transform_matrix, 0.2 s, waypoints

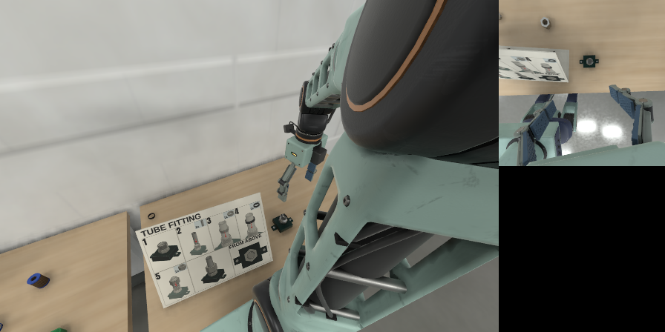R 281 -212 358, -1 -1 -100, 24 -97 0, 119. Base. Camera -5 97 789, 67 -34 -66, -45 -89 0
matrix: 0.972 0.237 -0.007 0.281 0.237 -0.972 -0.005 -0.212 -0.008 0.003 -1.000 0.358; gripper: 0.119
base: 0.000 0.000 0.000

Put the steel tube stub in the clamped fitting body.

matrix: 0.947 0.321 -0.003 0.318 0.321 -0.947 0.002 -0.186 -0.003 -0.003 -1.000 0.359; gripper: 0.115
